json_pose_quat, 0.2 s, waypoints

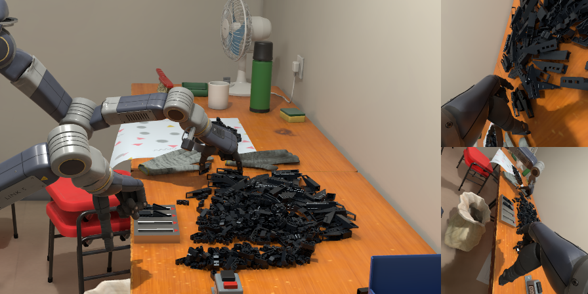R 405 -320 843, 26 3 -97, 41 90 14, 72, tips 15 -12 123, 16 105 124, 6 43 74, -9 40 67, -21 39 59. L 661 224 788, 6 49 -87, -99 13 0, 59, tips 15 3 124, 15 -97 126, 7 -44 74, -10 -41 66, -22 -39 60. Base. Camera 413 -1566 1377, 13 95 -28, 99 -12 4
{"right": {"position": [0.405, -0.320, 0.843], "rotation": [0.124, 0.215, 0.968, 0.044], "gripper": 0.072, "thumb": [0.015, -0.012, 0.123], "index": [0.016, 0.105, 0.124], "middle": [0.006, 0.043, 0.074], "ring": [-0.009, 0.040, 0.067], "little": [-0.021, 0.039, 0.059]}, "left": {"position": [0.661, 0.224, 0.788], "rotation": [0.194, -0.639, 0.725, 0.170], "gripper": 0.059, "thumb": [0.015, 0.003, 0.124], "index": [0.015, -0.097, 0.126], "middle": [0.007, -0.044, 0.074], "ring": [-0.010, -0.041, 0.066], "little": [-0.022, -0.039, 0.060]}, "base": [0.000, 0.000, 0.000]}

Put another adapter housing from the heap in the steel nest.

{"right": {"index": [0.016, 0.106, 0.124]}, "left": {"position": [0.660, 0.224, 0.784], "rotation": [0.192, -0.641, 0.723, 0.176], "gripper": 0.058, "index": [0.015, -0.097, 0.125], "middle": [0.007, -0.043, 0.074], "little": [-0.021, -0.039, 0.059]}}
